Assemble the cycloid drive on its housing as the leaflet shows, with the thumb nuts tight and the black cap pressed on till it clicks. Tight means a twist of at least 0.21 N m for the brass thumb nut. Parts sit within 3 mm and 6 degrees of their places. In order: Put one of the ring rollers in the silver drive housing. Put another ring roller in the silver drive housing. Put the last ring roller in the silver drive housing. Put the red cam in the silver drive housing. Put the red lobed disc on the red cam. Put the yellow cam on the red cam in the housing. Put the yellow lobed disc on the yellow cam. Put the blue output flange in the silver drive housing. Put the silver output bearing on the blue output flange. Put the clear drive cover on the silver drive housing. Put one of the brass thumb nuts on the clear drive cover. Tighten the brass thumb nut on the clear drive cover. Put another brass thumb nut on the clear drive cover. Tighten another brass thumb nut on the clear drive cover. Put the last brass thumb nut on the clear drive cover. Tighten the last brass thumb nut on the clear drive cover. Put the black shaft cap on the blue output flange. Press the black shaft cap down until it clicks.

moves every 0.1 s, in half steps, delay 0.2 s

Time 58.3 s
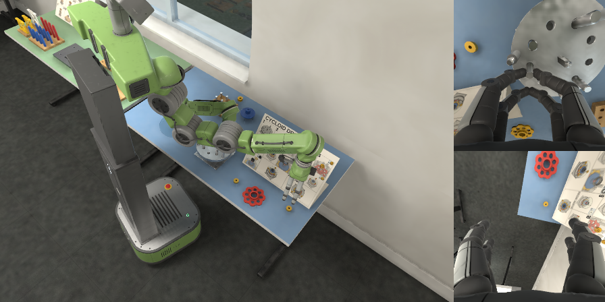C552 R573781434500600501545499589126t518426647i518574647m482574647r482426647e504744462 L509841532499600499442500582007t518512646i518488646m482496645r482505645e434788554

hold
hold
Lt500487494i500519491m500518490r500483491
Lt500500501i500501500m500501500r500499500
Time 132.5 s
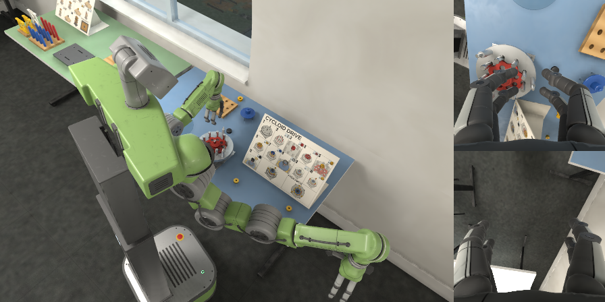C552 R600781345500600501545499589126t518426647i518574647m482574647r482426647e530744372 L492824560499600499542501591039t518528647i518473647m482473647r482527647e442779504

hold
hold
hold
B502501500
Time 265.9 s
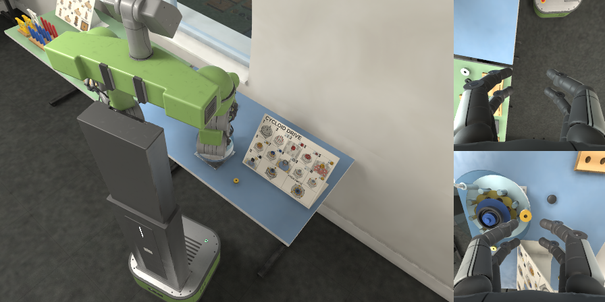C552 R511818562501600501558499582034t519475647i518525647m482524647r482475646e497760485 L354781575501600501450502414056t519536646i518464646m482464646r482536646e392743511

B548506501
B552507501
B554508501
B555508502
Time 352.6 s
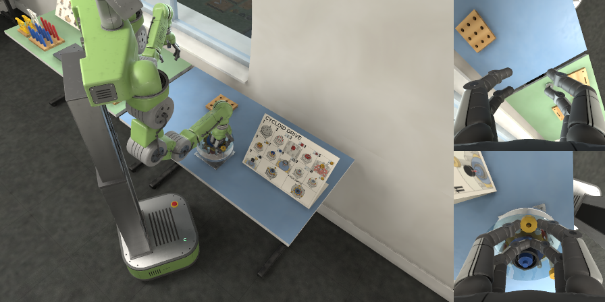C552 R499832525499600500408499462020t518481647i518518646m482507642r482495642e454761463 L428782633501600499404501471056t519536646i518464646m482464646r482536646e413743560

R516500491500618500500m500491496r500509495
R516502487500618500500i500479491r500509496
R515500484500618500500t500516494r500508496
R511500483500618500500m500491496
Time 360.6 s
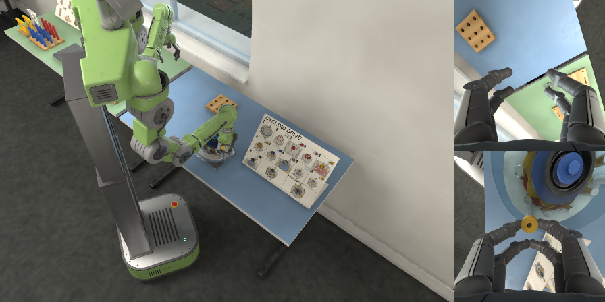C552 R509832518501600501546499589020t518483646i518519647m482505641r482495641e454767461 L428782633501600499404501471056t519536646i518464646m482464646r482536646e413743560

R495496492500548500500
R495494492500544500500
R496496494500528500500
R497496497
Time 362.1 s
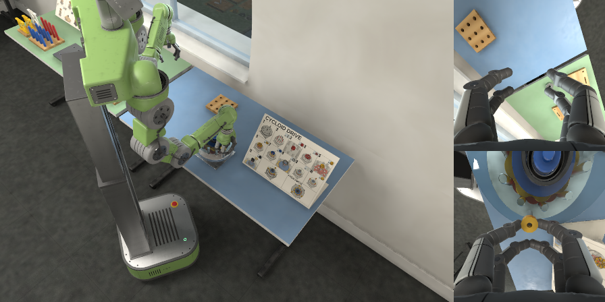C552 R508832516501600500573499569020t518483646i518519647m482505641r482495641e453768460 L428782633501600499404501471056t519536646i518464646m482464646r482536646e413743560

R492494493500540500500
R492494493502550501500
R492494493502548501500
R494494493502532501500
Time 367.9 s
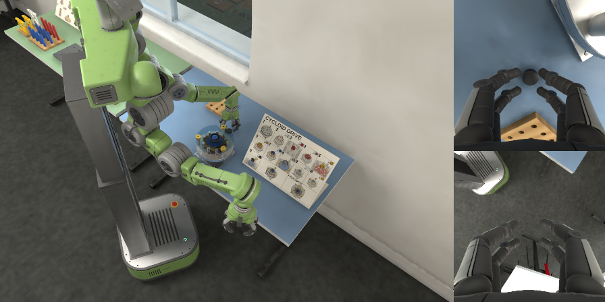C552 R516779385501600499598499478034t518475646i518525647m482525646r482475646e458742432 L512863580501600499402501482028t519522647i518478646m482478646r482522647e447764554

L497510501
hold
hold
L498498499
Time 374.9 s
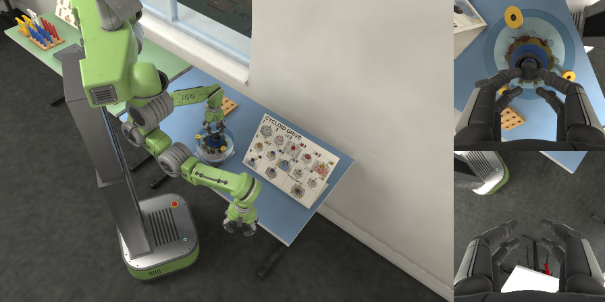C552 R516779385501600499598499478034t518475646i518525647m482525646r482475646e458742432 L490826544501600499402501478024t518520647i518479647m482480647r482520646e414769539

hold
Lt500495500i500506500m500505500r500496501
L497500501m500505500
Lt500495500i500506500m500505500r500495500
Lt500495500i500506500m500505500r500494500
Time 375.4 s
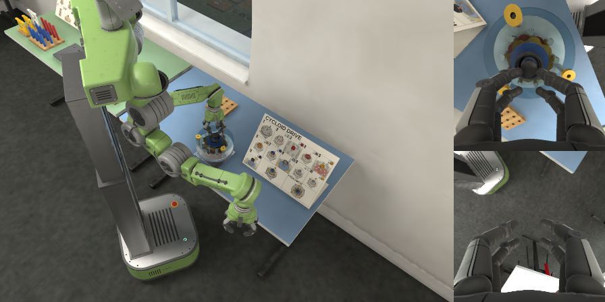C552 R516779385501600499598499478034t518475646i518525647m482525646r482475646e458742432 L490826544501600500402501478017t518516647i518483647m482483647r482518647e414769539

Lt500495500i500506500m500505500r500494500
Lt500495500i500506500m500505500r500495500
Lt500495500i500506500m500505500r500494500
L497500501t500495500i500506500m500505500r500494500
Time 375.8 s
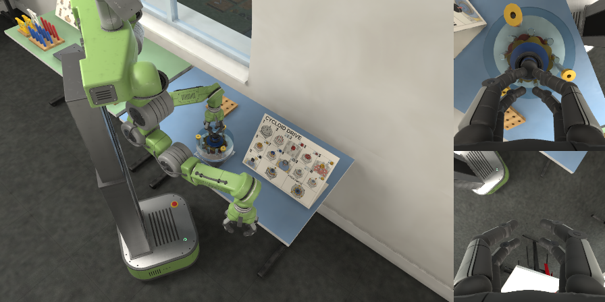C552 R516779385501600499598499478034t518475646i518525647m482525646r482475646e458742432 L490826544501600500402501478004t519510647i518490647m482488647r482512647e414769539

Lt500495500m500505500r500494500
Lt500497499i500505498m500504498r500496498
L497500501t500489495i500517492m500515493r500485493
L498504499t500480489i500528483m500527484r500473484
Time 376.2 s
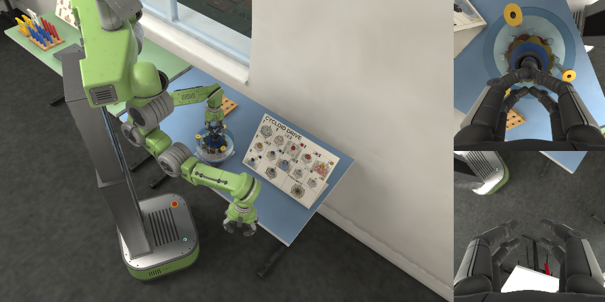C552 R516779385501600499598499478034t518475646i518525647m482525646r482475646e458742432 L490826545501600500402501478000t519506647i518494647m482493646r482506647e414769539

L500506500t500474484i500536474m500535477r500465476
L497508501m500534477
L497510501
L497512501
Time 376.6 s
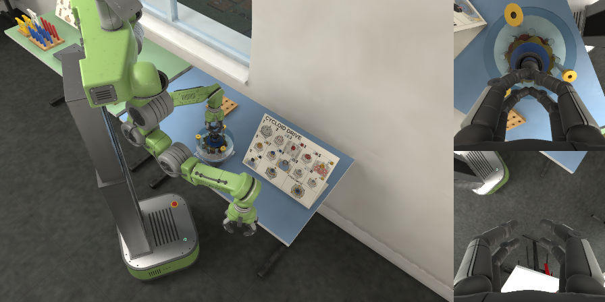C552 R516778385501600499598499478034t518475646i518525647m482525646r482475646e458742432 L491826544501600500402501478000t519505646i518496646m482495646r482504646e414769539

L497514501
L497516501
hold
Li500535476
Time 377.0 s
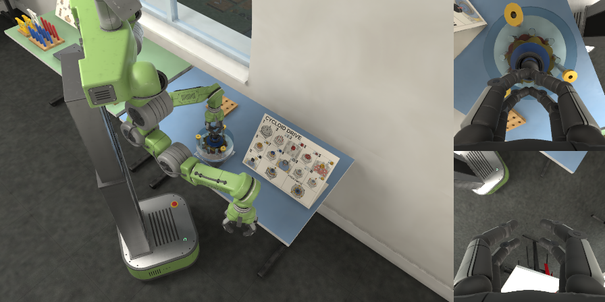C552 R516778385501600499598499478034t518475646i518525647m482525646r482475646e458742432 L491827545502600499402501478000t518505646i518496646m482495646r482504646e414769540

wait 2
L497506501t500479487i500531479m500530480r500470479
L497490501t500496495i500511492m500511492r500489492
L498460499502498501500t500516500i500484500m500484500r500516500
L500432504500496500500t500522501i500472501m500472501r500528501
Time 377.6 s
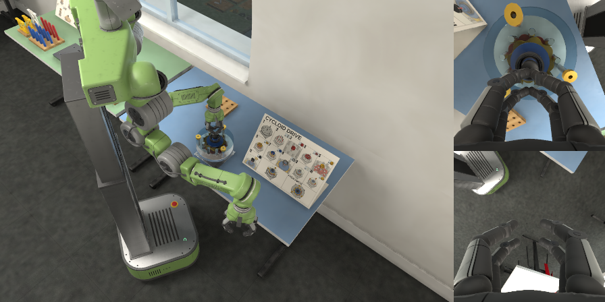C552 R516779385501600499598499478034t518475646i518525647m482525646r482475646e458742432 L491827545501600499402501478000t518505646i518495646m482495646r482505646e414769540

L503426531500490500500t500521502i500472502
L507432559500480500500t500515501i500483501
L513448576500476500500
L517468577500478500500
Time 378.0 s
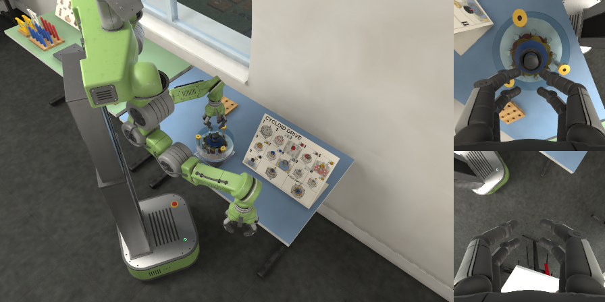C552 R516779385501600499598499478034t518475646i518525647m482525646r482475646e458742432 L491814549502600499404501473041t518528647i518471647m482471646r482529647e417765540

L513498554502486501500
L506520530502492501500
L500520511
hold
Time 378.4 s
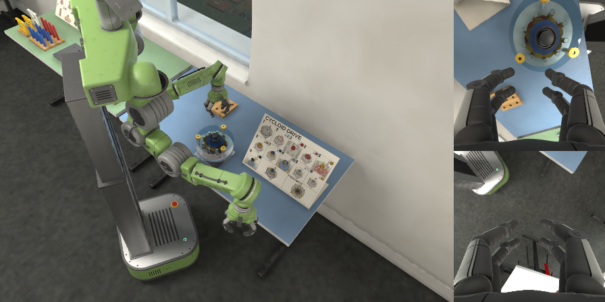C552 R516778385501600499598499478034t518475646i518525647m482525646r482475646e458742432 L494810562501600499408501460049t518533647i518468647m482467646r482533647e422764543

hold
hold
L494508483500504500500t500497500i500503500m500502500r500497500
L489518461500510500500t500491500i500509500m500508500r500492500
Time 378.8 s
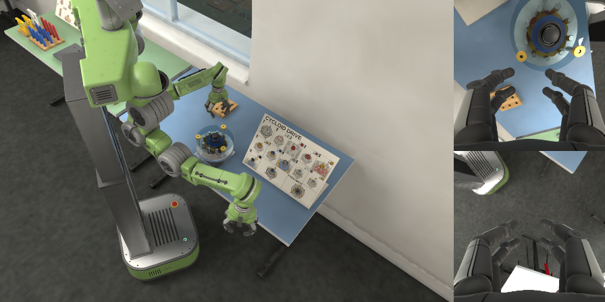C552 R516778385501600499598499478034t518475646i518525647m482525646r482475646e458742432 L494811562501600500409501460049t518533647i518468647m482467646r482533647e422765543

L483526444500516500500t500488500i500512500m500512500r500488500
L480530436500520500500t500497499i500505499m500504499r500496499
L482528437500520500500t500488496i500517495m500516495r500483495
L487524446498518499500t500497500i500502500m500503500r500497500
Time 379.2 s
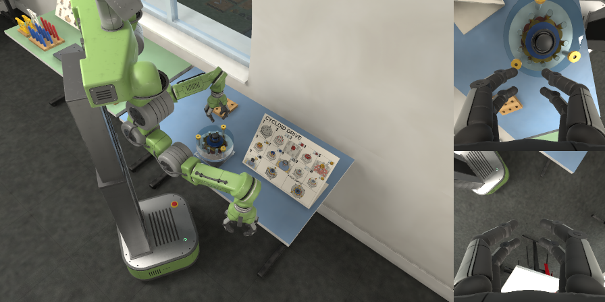C552 R516779385501600499598499478034t518475646i518525647m482525646r482475646e458742432 L492817552501600500405501469030t518523647i518477647m482476646r482524647e417767540

L491526469498512499500t500495499i500507498m500507499r500493498
L493530491t500489496i500516494m500515495r500485494
L497526501t500502501i500496502m500498502r500503502
L499518502m500493503
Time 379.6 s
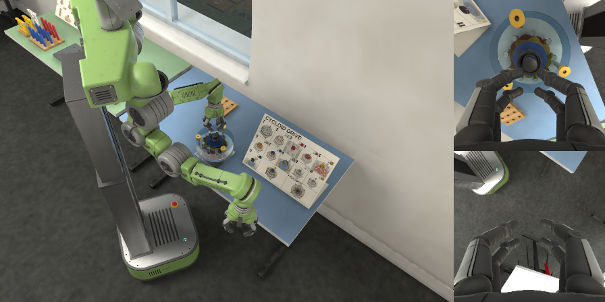C552 R516779385501600499598499478034t518475646i518525647m482525646r482475646e458742432 L490822544501600500402501478017t518518645i518485644m482483645r482516644e414769539

L499508502i500488504
Lr500505501
hold
hold
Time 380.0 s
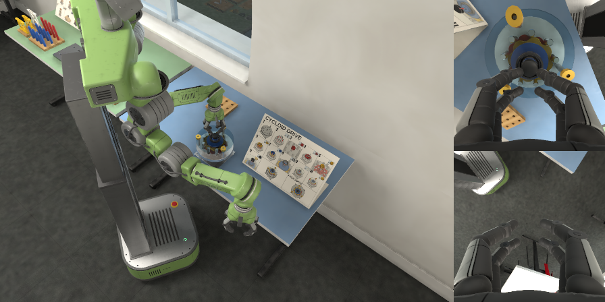C552 R516779385501600499598499478034t518475646i518525647m482525646r482475646e458742432 L491825544501600499402501478024t518520646i518480647m482481646r482519647e414769539

L497490501t500503500i500497500m500497500r500503500
L499478504t500508500i500492500m500492500r500508500
L500458506500498500500t500512500i500488500m500488500r500512500
L501444513500494500500
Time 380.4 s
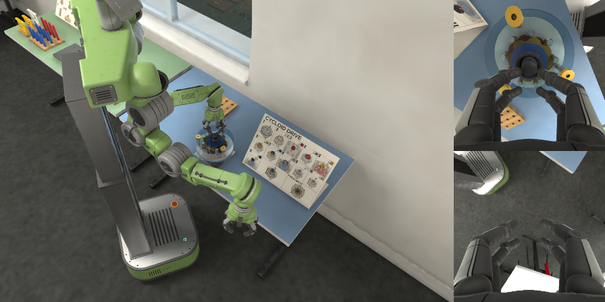C552 R516779385501600499598499478034t518475646i518525647m482525646r482475646e458742432 L491823544501600499402501478031t518524647i518477647m482477646r482523647e414769539

L503440536500486500500e516476504
L507446560500480500500
L510460573500478500500
L511478571500480500500
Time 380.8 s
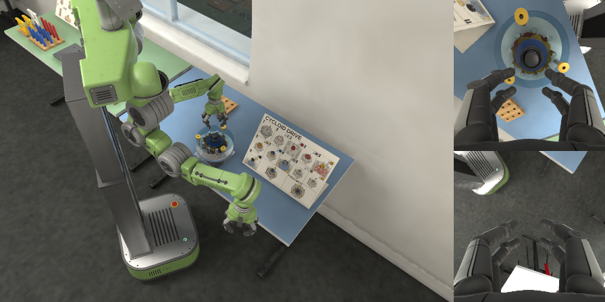C552 R516779385501600499598499478034t518475646i518525647m482525646r482475646e458742432 L492811552502600499405502469049t518533647i518467647m482468647r482533647e417765540

L508502550501486503500
L504520527502492501500
L501518509
L497506501
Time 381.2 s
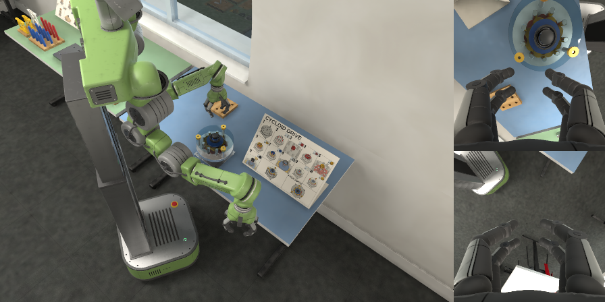C552 R516778385501600499598499478034t518475646i518525647m482525646r482475646e458742432 L494810562501600499409500460050t518533647i518467647m482467647r482533647e422764543

hold
L496500499500500500500
hold
L499498502
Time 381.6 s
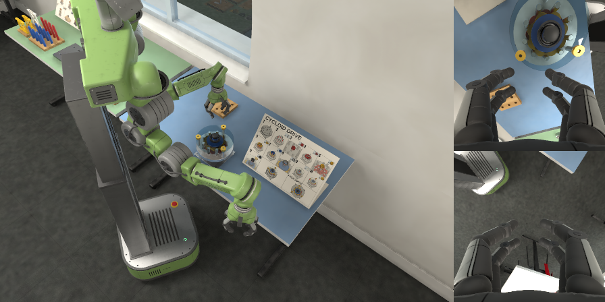C552 R516778385501600499598499478034t518475646i518525647m482525646r482475646e458742432 L494812562501600500409501459050t518533647i518467647m482467647r482533647e421765543

L499498502
hold
hold
hold
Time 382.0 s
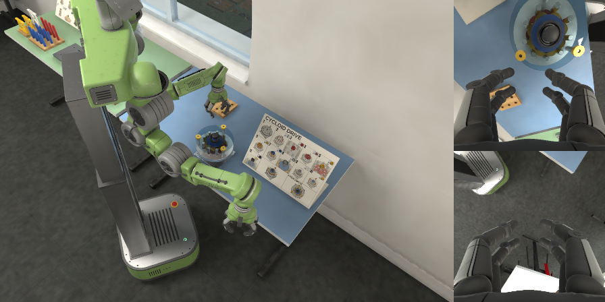C552 R516779385501600499598499478034t518475646i518525647m482525646r482475646e458742432 L494812562501600500409501459050t518533647i518467647m482467647r482533647e422765543

hold
hold
hold
hold
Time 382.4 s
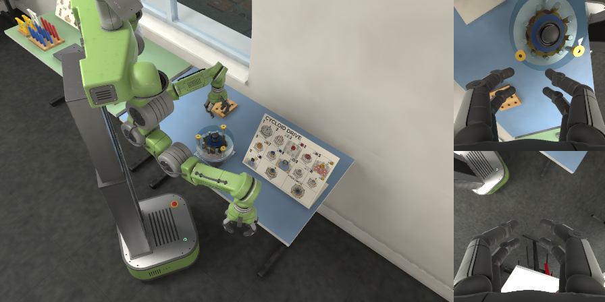C552 R516778385501600499598499478034t518475646i518525647m482525646r482475646e458742432 L494812562501600500409501459050t518533647i518467647m482467647r482533647e421765543

hold
hold
hold
hold
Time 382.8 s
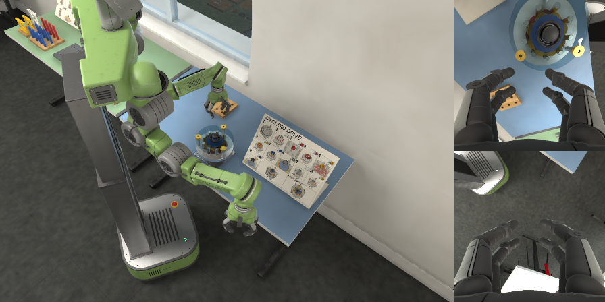C552 R516779385501600499598499478034t518475646i518525647m482525646r482475646e458742432 L494812562501600500409501459050t518533647i518467647m482467647r482533647e422765543

done
